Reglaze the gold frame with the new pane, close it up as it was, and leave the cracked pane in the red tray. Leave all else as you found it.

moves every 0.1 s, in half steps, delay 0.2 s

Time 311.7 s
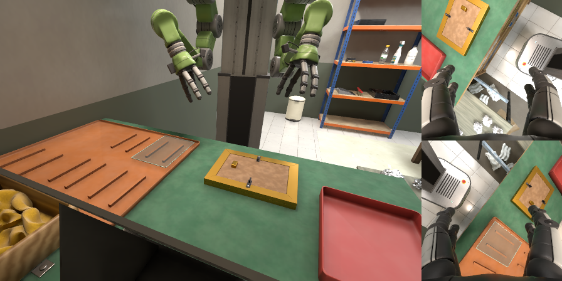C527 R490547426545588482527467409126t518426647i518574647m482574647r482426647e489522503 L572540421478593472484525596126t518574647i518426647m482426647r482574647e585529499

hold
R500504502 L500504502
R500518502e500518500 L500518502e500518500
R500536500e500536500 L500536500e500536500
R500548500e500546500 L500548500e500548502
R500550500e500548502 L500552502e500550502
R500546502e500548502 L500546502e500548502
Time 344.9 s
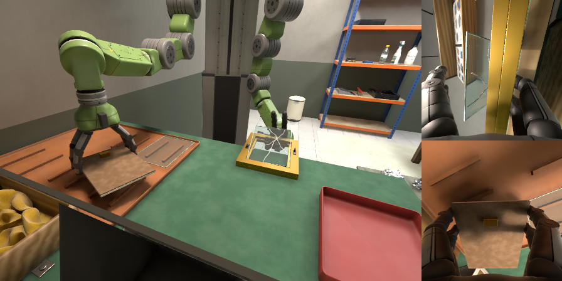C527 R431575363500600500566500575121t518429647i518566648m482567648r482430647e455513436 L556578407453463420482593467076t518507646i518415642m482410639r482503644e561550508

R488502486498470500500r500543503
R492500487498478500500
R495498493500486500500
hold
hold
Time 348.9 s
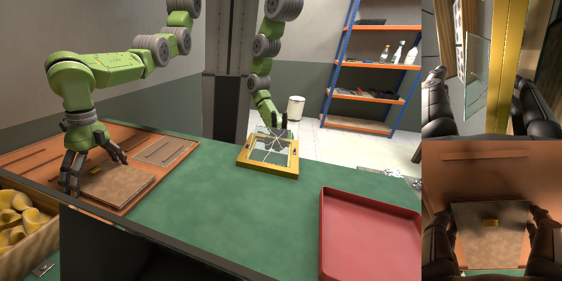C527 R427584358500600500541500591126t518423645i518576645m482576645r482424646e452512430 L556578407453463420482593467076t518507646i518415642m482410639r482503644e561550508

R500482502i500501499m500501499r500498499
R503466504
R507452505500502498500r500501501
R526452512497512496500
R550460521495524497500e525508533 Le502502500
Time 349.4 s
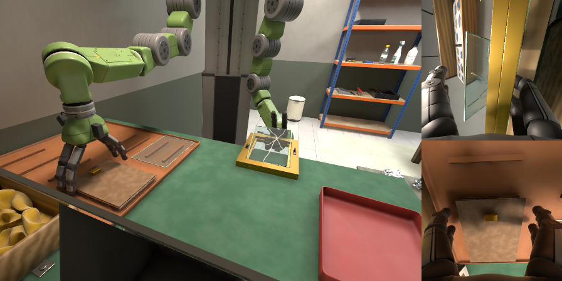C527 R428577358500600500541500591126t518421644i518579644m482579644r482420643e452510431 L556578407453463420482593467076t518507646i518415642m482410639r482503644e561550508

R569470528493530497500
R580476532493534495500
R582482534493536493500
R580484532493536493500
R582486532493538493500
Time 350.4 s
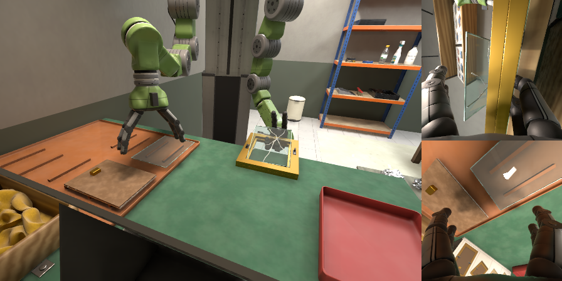C527 R467565372504598483587505549126t518421644i518579644m482579644r482421644e470524457 L556578407453462420482593467076t518507646i518415642m482410639r482502644e561550508

R588488535499536494500
R594490534503536495500
R598494536509536495500
R601498537514534496500
R601502537518532497500e534480487 Le500502500
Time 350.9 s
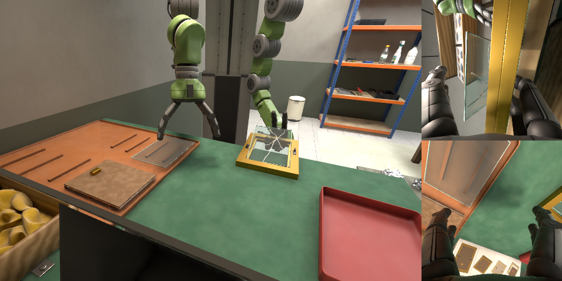C527 R491562380502598482599502517126t518421644i518579644m482579644r482421644e478527463 L556578407453463420482593467076t518507646i518415642m482410639r482502644e561550508

R603504537521530495500
R603502537521530495500
R601504537522530497500
R601504537523530494500
R601504537521530495500e541476476 Le500502500
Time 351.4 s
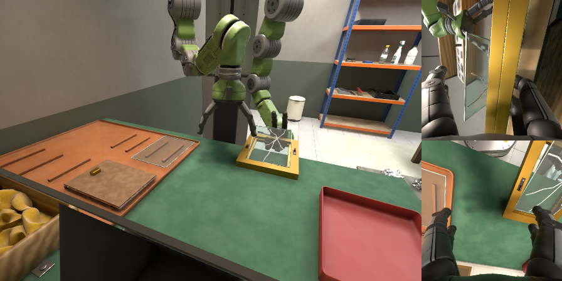C527 R519563390501600500599499487126t518421644i518579644m482579644r482421644e488522458 L556578407453463420482593467076t518507646i518415642m482410639r482502644e561550509

R597504536519528495500e539474480
R589506537519522495500e538482482
R574510535515516494500
R560512533511508494500
R550514533507502495500
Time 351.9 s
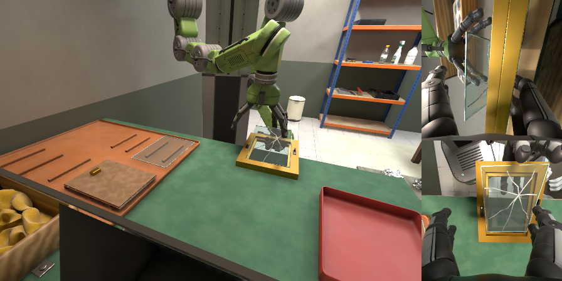C527 R544565400506598517593501465126t518421644i518579644m482579644r482421644e499518453 L557578407453463420482593467076t518507646i518415642m482410639r482502644e561550509

R543514532505500495500
R538512526505500495500
R532510521506500497500
R516506514
hold
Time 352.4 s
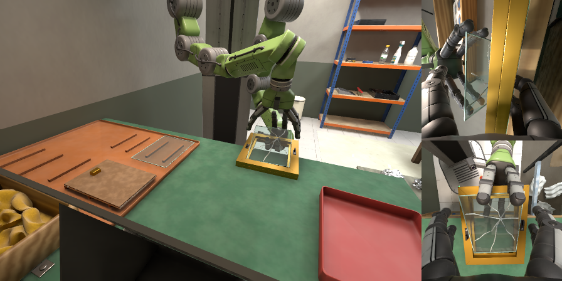C527 R556569407508597523593501463126t518421644i518579644m482579644r482421644e504520453 L557578407453463420482593467076t518507646i518415642m482410639r482502644e561550509

R498498502500500498500
R498498502
hold
hold
hold
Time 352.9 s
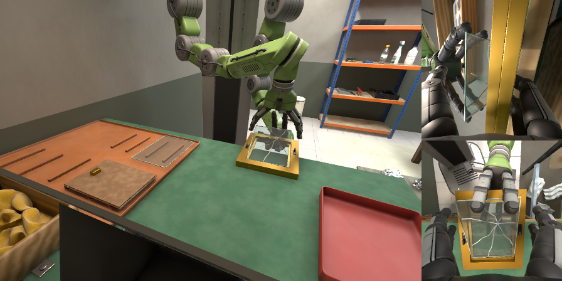C527 R557569408509597523593500463126t518421644i518579644m482579644r482421644e504521453 L557578407453463420482593467076t518507646i518415642m482410639r482502644e561550509

hold
hold
R496500501
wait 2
R498498502
hold
R496500503
R495506507502496498500
R492510511503494493500
R494512511503496495500
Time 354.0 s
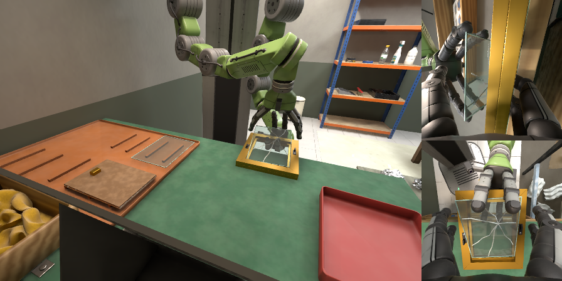C527 R557569407509597523593500463126t518421644i518579644m482579644r482421644e504521453 L557578407453463420482593467076t518507646i518415642m482410639r482502644e561550509

R495512507502498498500
R499512504
R501510504
R501506504
hold
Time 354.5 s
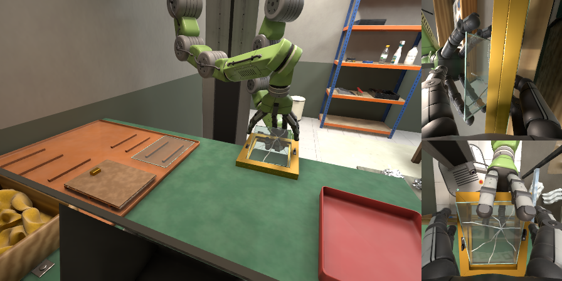C527 R556573409511596526594498466126t518421644i518579644m482579644r482421644e502524454 L556578407453463420482593467076t518507646i518415642m482410639r482502644e561550509

hold
hold
Rt500507503i500494503m500495503r500506503
Rt500512503i500488503m500490503r500512503
Rt500512502i500487503m500489503r500512502
Rt500502501i500496502m500496502r500504502
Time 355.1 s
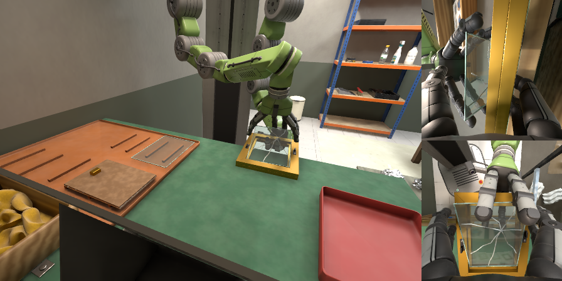C527 R556574410511596526594498466126t518424646i518577645m482577645r482424645e502524454 L557578407453463420482593467076t518507646i518415642m482410639r482502644e561550509

Rt500507503i500486505m500486505r500514505
Rt500518505i500469507m500470507r500531507
Rt500525505i500460505m500460505r500541505
hold
hold
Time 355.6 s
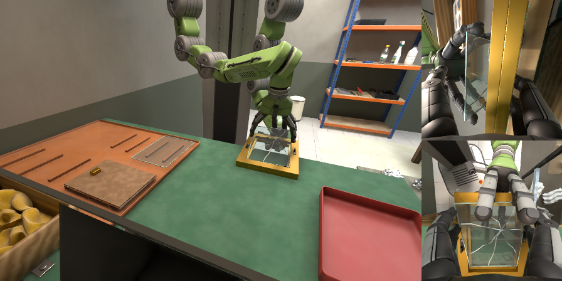C527 R556574410511596525594498466122t518431648i518569648m482569648r482431648e502524454 L556578407453463420482593467076t518507646i518415642m482410639r482503644e561550509

Rt500524504
Rm500463504
hold
hold
R498484500
R498470498498500502500
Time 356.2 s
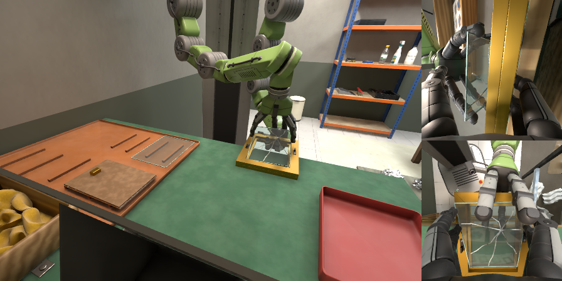C527 R556574410511596525594498466121t518431648i518569648m482569648r482432648e502524454 L557578407453463420482593467076t518507646i518415642m482410639r482503644e561550509

R492466485489500506500 Lt500499500
R485468470477502510500
R476470461470504513500 Lt500498499
R463472459468504513500
R433482470477504510500
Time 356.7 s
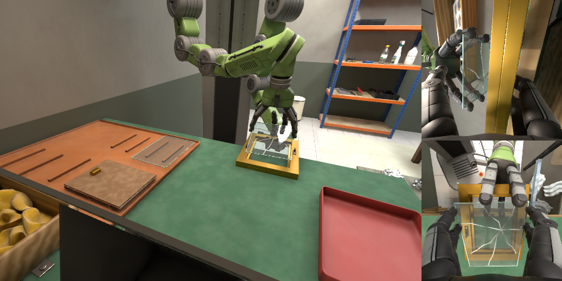C527 R553566403505599512594499465121t518431648i518569648m482569648r482432648e503521455 L557578407453462420482593467074t518505646i518415642m482410639r482502644e561550509

R403490487487504506500
R389496499
R385498503498502502500e443500535 Le498500500
R387500505
R388502507500502502500
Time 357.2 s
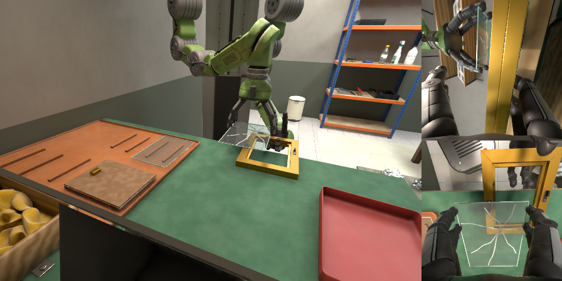C527 R528563399501600499593499462121t518431648i518569648m482569648r482432648e490523463 L556578407453463420482593467073t518504645i518415642m482410639r482502644e561550509

R390500507
R388500507503502504500
R388500507
R387502505502502502500
R387502505500502502500
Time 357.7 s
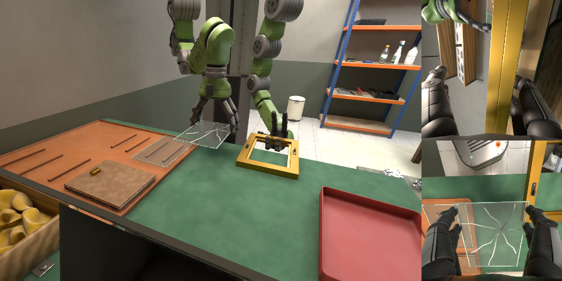C527 R498564401500600500592500461121t518431648i518569648m482569648r482432648e478523472 L556578407453462420482593467073t518504645i518415642m482410639r482502644e561550509

R387500505500502502500
R387502503500502502500e477492512
R389504501500502502500e480494503
R389508499
R388510497
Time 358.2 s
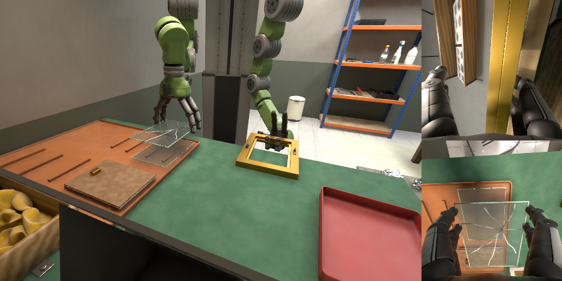C527 R468564401500600500591500459121t518431648i518569648m482569648r482432648e472522476 L556578407453462420482593467073t518504645i518415642m482410639r482502644e561550508

R390510493
R390510493
R389510491
R389510491
R389510491
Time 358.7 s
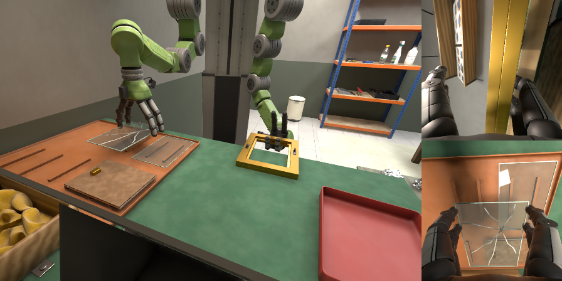C527 R438567400500600500591500459121t518431648i518569648m482569648r482432648e464522470 L556578407453463420482593467073t518504645i518415642m482410639r482502644e561550508

R389512491
R389512491
R389510491
R389508491
R389508491
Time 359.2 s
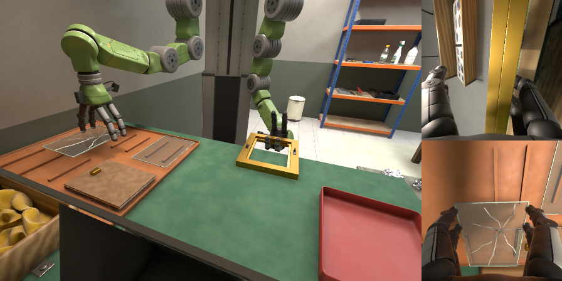C527 R408571397500600501591500459121t518431648i518569648m482569648r482432648e451520460 L556578407453463420482593467073t518504645i518415642m482410639r482502644e561550508

R394508492
R401508491
R422506494
R447502496
R473500498
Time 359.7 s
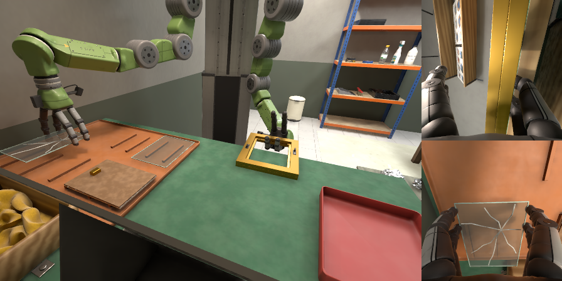C527 R381573395500600501591500459121t518431648i518568648m482569648r482432648e434514451 L556578407452463420482593467073t518504645i518415642m482410639r482502644e561550508

hold
hold
hold
hold
hold
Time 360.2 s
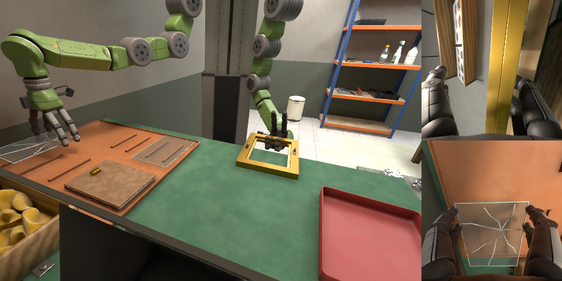C527 R378574395500600500591501459121t518431648i518568648m482569648r482432648e432514450 L556578407453463420482593467073t518504645i518415642m482410639r482502644e561550508

hold
hold
R504496501
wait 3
R504518501500502500500
R504538501502502500500
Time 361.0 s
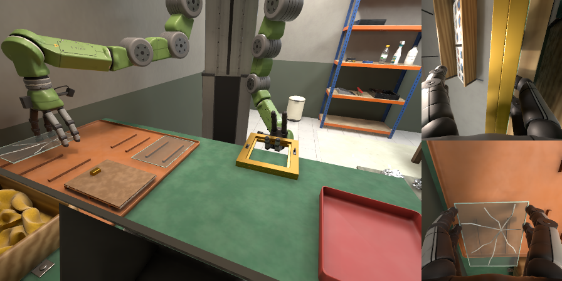C527 R378574395500600500591501459121t518431648i518568648m482569648r482432648e432514450 L556578407453463420482593467073t518504645i518415642m482410639r482502644e561550508

R505538503
R504524501
R502516502
R502508502t500525504m500464504r500540504
hold
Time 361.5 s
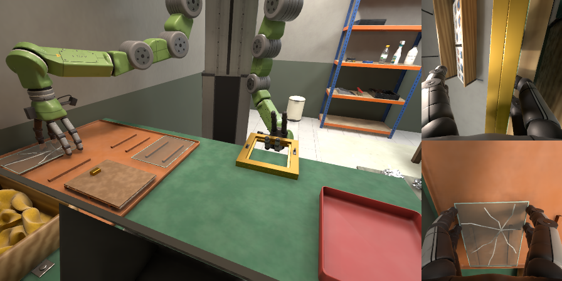C527 R379582395500600501591501458121t518431648i518568648m482569648r482432648e432517450 L556578407453463420482593467073t518504645i518415642m482410639r482502644e561550508

R502498502
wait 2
Rt500513503i500481504m500482504r500520504
Rt500499500i500500501m500500501r500500501
Ri500501500m500501500r500499500
Rt500498500i500501500m500501500r500499500
Rt500498500i500501499m500501499r500499499
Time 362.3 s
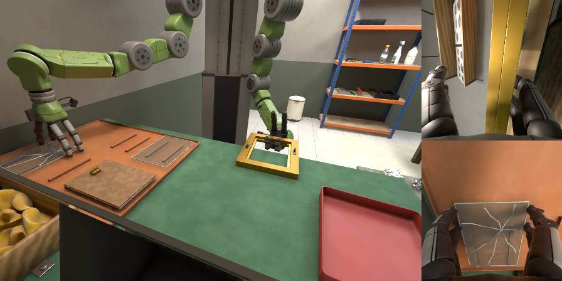C527 R379583395500600501591501458126t518429648i518571648m482571648r482430648e432517450 L556578407453463420482593467073t518504645i518415642m482410639r482502644e561550508

Ri500501499m500501499r500498499
Ri500501499m500501499
Rt500499499i500501500
Rt500498498i500502499m500502499r500498499
Rt500497498i500503499m500503499r500497499
Rr500497499
Ri500502499r500498499
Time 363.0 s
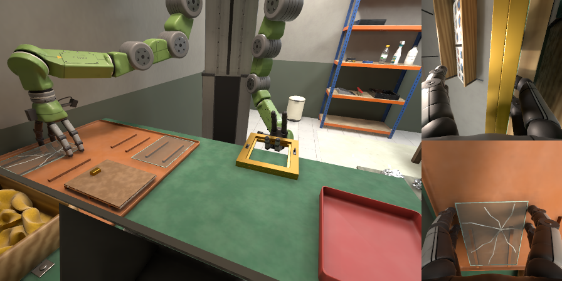C527 R379583395500600501591501458126t518427647i518573647m482573647r482428647e432517450 L556578407453463420482593467073t518504645i518415642m482410639r482502644e561550508

hold
Rm500501500
Ri500501500
Rr500499500
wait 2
Rt500496497i500504497m500504497r500496497 L502500502
R502496502t500493496i500507496m500507496r500493496 L502502502502500500500
R502490502r500494496 L502504502
R502484502t500496498 L500504502502500500500
R502468502 L500502500502500500500
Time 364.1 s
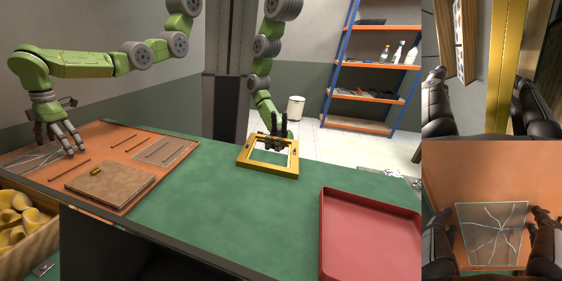C527 R379582395500600501591501458126t518420643i518580643m482580643r482420643e432517450 L556578407452463420482593468073t518504645i518415642m482410639r482502644e561550508

R507454505m500501499 L502502500502500500500
R535456507496500503500 L502502502502500500500
R566466510490500503500 L502502502502500500500
R592476516486500504500
R604482519487500506500e580534561 L503500504e500502500
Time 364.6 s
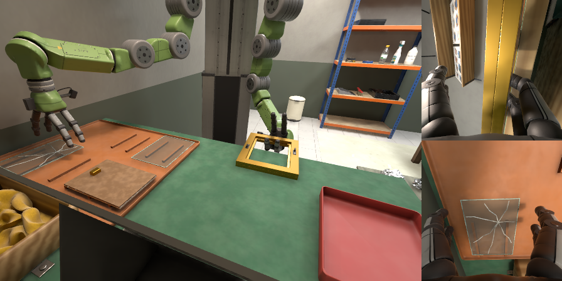C527 R381574395499600500591501458126t518417641i518583642m482583642r482417642e435516452 L556579407452465419482594470073t518504645i518415642m482410639r482502644e561550509

R610486518487498506500 Le500500502
R608488516487498506500
R607492514490500503500
R607494514494500501500
R605496514
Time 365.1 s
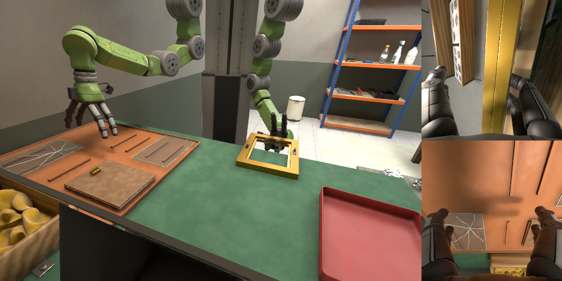C527 R411569399491599486591502459126t518417641i518583642m482583641r482417642e459527471 L556579407452465419482594470073t518504645i518415642m482410639r482502644e561550509

R608500516
R606506516505500495500
R605508514509500493500
R605508512511498492500
R605512512515498492500
